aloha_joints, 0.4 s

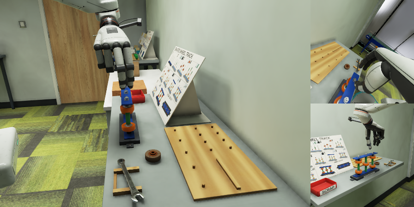R joints -7 11 98 -80 110 85, 550 -120 1009, 0 -19 -98, -26 -95 18, 54, tips 21 27 177, 34 100 178, 9 104 178, -14 57 94, -31 55 85. Torso joints 406. Base. Camera 313 -785 1192, 43 83 -35, 88 -47 -2
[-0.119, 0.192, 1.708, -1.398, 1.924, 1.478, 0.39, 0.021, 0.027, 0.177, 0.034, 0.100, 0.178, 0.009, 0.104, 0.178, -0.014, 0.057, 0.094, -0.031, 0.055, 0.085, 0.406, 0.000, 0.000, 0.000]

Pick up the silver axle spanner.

[0.024, 0.281, 1.581, -1.415, 2.135, 1.488, 0.23, 0.021, 0.038, 0.177, 0.034, 0.090, 0.178, 0.009, 0.092, 0.178, -0.014, 0.057, 0.094, -0.030, 0.055, 0.085, 0.406, 0.000, 0.000, 0.000]
